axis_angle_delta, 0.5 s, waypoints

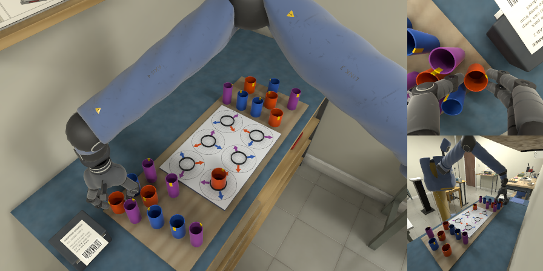R 793 -589 69, -1 0 -100, 100 0 -1, 45, tips 0 -34 177, 15 33 178, -15 33 178. Camera 583 -109 887, -9 -65 -76, -99 13 0

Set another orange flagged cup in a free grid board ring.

position: 0.0 0.0 2.0; gripper: 2.6; thumb: 0.0 1.0 -0.2; index: 0.0 -0.7 -0.1; middle: 0.0 -0.8 -0.1
